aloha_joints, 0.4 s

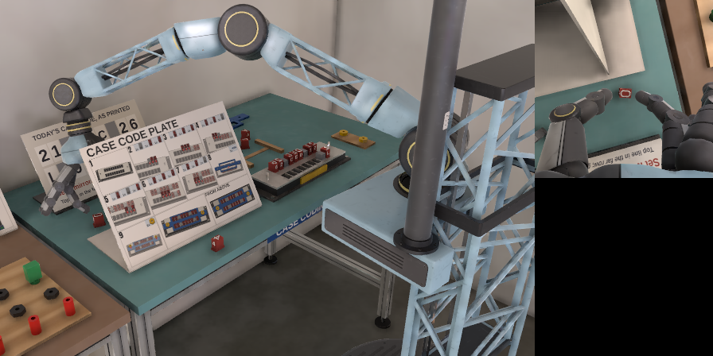R joints -25 61 28 59 -7 77 -34, 654 557 67, -37 7 -93, 21 98 -1, 39, tips 0 -32 176, 30 124 157, 0 30 178, -30 125 157. Torso joints 447. Base. Camera -608 1047 830, 67 -56 -48, -64 -77 0
[-0.435, 1.064, 0.485, 1.022, -0.118, 1.352, -0.585, 0.26, 0.000, -0.032, 0.176, 0.030, 0.124, 0.157, 0.000, 0.030, 0.178, -0.030, 0.125, 0.157, 0.447, 0.000, 0.000, 0.000]

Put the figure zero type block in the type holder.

[-0.438, 1.066, 0.487, 1.019, -0.116, 1.347, -0.584, 0.26, 0.000, -0.032, 0.176, 0.030, 0.123, 0.157, 0.000, 0.031, 0.178, -0.030, 0.125, 0.156, 0.447, 0.000, 0.000, 0.000]
